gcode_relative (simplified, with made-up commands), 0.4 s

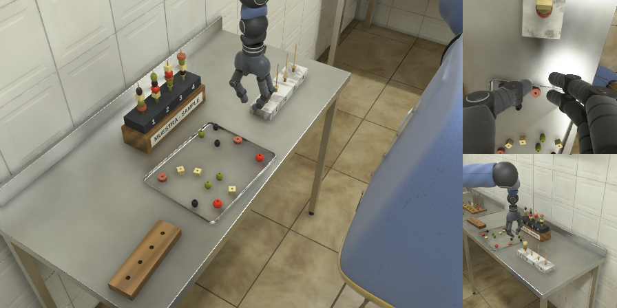R 672 -335 131, 0 -1 -100, -100 -10 0, 23, tips 0 -23 176, 15 22 178, -15 22 179. Base. Camera 46 667 1070, 41 -58 -71, -82 -58 0

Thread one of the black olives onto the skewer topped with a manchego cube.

G91 G1 X24.5 Y74.0 Z-37.5 A0.2 B-0.1 C1.8 S22.8
M100 (middle) 0.0 0.1 -1.1
